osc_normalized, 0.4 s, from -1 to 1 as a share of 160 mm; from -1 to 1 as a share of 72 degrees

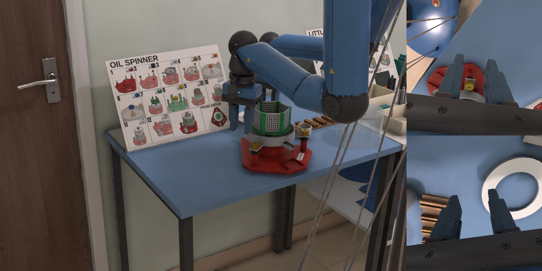R 508 -220 82, -1 -2 -100, 100 5 -1, 40. L 337 172 183, 0 0 -100, 99 17 0, 32. Base. Camera -423 1219 749, 59 -69 -42, -76 -65 -1

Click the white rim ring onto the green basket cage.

[0.131, -0.118, -0.177, 0.011, 0.004, -0.151, 0.15, 0.000, 0.000, 0.000, 0.000, 0.000, 0.000, 0.33, 0.000, 0.000, 0.000]
